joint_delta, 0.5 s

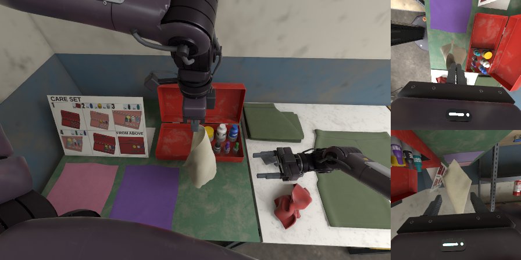R joints 63 45 -96 68 -40 70 20, 467 -112 189, -26 95 -19, -96 -26 0, 70. L joints 136 31 -116 118 -71 34 98, 406 109 405, 0 0 -100, 97 26 0, 2. Torso joints 854. Base. Head 17 52. Camera 129 21 758, 59 18 -79, 30 -96 0

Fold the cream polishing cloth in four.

R484491510474509559499500 L598478462475516592480498 T499 B500500500 E500500
